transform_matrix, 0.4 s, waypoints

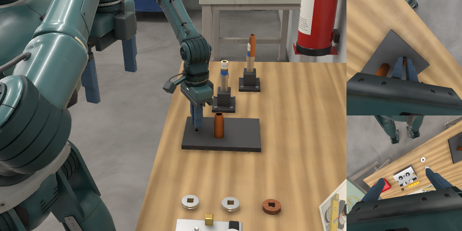R 285 -44 372, 0 0 -100, 0 100 0, 110. L 260 375 44, 0 -1 -100, -71 70 -1, 11. Base. Camera 667 -611 695, -38 78 -51, 91 41 -4
right matrix: -1.000 0.001 -0.001 0.285 0.001 1.000 0.001 -0.044 0.001 0.001 -1.000 0.372; gripper: 0.110
left matrix: -0.701 -0.713 0.002 0.260 -0.713 0.701 -0.007 0.375 0.004 -0.007 -1.000 0.044; gripper: 0.011
base: 0.000 0.000 0.000

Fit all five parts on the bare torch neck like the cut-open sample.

left matrix: -0.701 -0.713 0.001 0.261 -0.713 0.701 -0.008 0.387 0.005 -0.006 -1.000 0.116; gripper: 0.006
